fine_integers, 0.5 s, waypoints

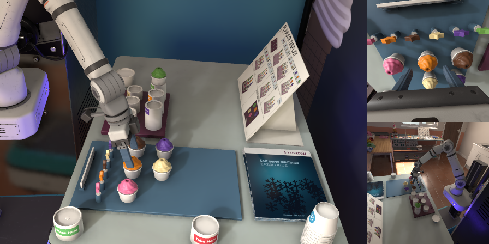R 486 -342 83, 26 -3 -97, 14 99 1, 74. Camera 495 -1275 853, 11 81 -57, 99 -10 6
48602,-34159,8309,2012,28734,-174,7353

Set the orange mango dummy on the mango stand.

48685,-34099,4229,2033,28738,-189,7353
